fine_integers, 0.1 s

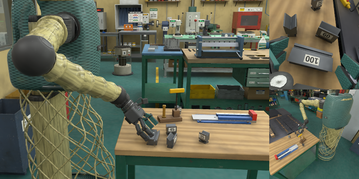R 533 -328 43, 71 -4 -71, -6 -100 0, 112. Base. Camera 632 -1389 563, -16 94 -29, 99 17 -1
53341,-32810,4278,28846,-833,11980,11200,0,0,0

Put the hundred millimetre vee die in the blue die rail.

53378,-32762,3746,28865,-839,11977,11200,-1,1,1
